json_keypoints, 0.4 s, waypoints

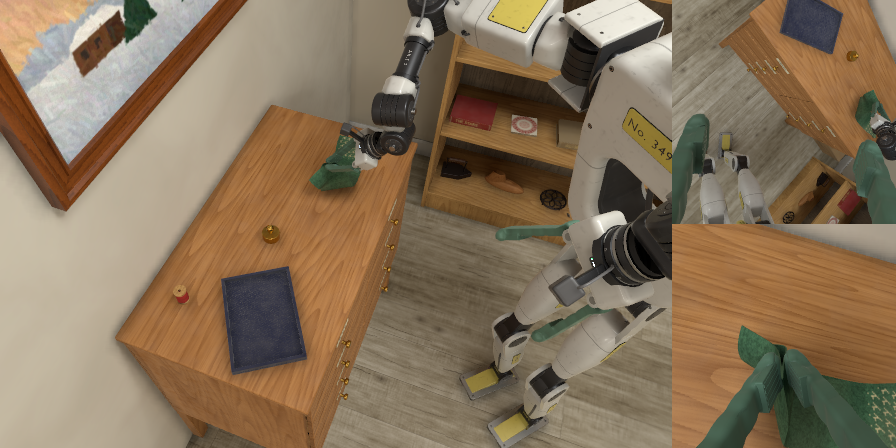R 485 -572 131, 49 -51 -71, -45 -84 30, 3. L 512 140 616, 18 -42 -89, -9 -91 41, 124. Camera 894 368 1242, -24 -54 -81, -91 41 0
{"right": {"points": [426.4, -510.5, 215.5, 490.2, -562.5, 127.4, 480.0, -581.5, 134.1]}, "left": {"points": [490.0, 190.3, 722.3, 505.3, 74.3, 645.4, 518.5, 204.9, 586.0]}}

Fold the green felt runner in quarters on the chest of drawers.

{"right": {"points": [378.5, -570.7, 222.6, 450.1, -626.5, 143.6, 437.0, -641.6, 144.9]}, "left": {"points": [490.5, 190.4, 722.1, 505.8, 74.6, 645.1, 518.9, 205.2, 585.9]}}
